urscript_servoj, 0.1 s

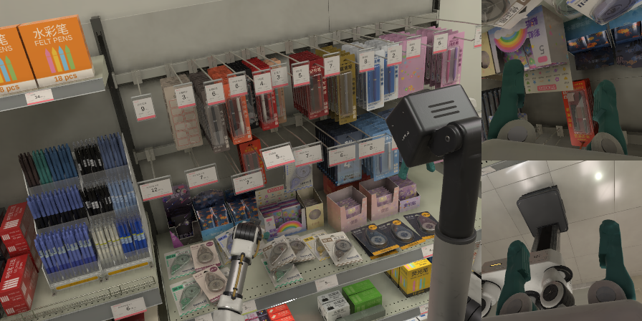R joints 79 36 99 77 143 -106 -170, 418 -292 356, 0 0 -100, 0 -100 0, 72. L joints 43 121 122 95 45 -64 -13, 659 126 131, 79 -30 -54, 54 75 37, 72. Torso joints 666. Camera -460 372 963, 88 -18 -45, -27 -95 -13
servoj([1.3781, 0.6240, 1.7216, 1.3407, 2.4968, -1.8450, -2.9640]) # right
rq_move(0) # right
servoj([0.7422, 2.1067, 2.1323, 1.6611, 0.7785, -1.1114, -0.2291]) # left
rq_move(0) # left
set_torso([0.666])

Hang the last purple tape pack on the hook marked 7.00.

servoj([1.3791, 0.6242, 1.7220, 1.3418, 2.4970, -1.8447, -2.9637]) # right
servoj([0.6779, 2.0755, 2.2034, 1.4760, 0.8563, -1.1196, -0.0434]) # left
